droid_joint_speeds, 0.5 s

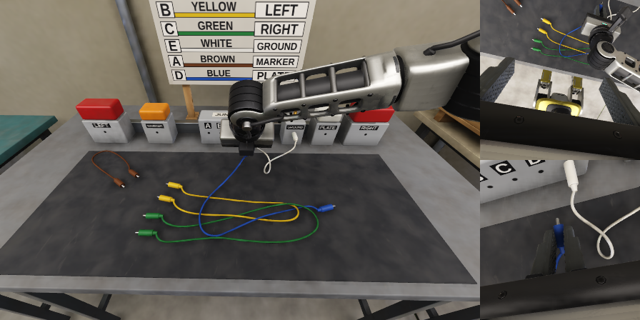R joints 102 15 -108 96 -112 71 90, 520 -17 56, 50 -3 -86, -5 -100 0, 12. L joints 146 9 -118 50 -38 115 -142, 431 107 430, 0 0 -100, 0 -100 0, 110. Torso joints 350. Base. Head 0 43. Camera 123 0 386, 73 0 -68, 0 -100 0

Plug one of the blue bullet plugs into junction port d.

[-0.06, -0.08, -0.01, -0.38, 0.08, -0.16, -0.33, 1.00, 0.00, 0.00, 0.00, 0.00, 0.00, 0.00, 0.00, 0.00, 0.001, 0.000, 0.000, 0.000, 0.00, 0.00]
